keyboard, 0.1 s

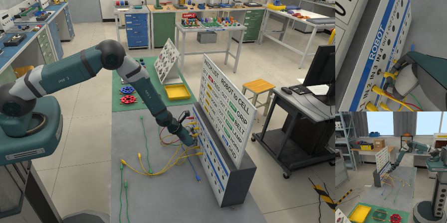R 147 734 816, 54 44 72, 29 70 -65, 2, tips 18 34 106, 19 57 108, 6 45 62. Base. Camera 889, 1 58 81, 100 -1 0

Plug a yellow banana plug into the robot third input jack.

> d1 f1 w1 x2
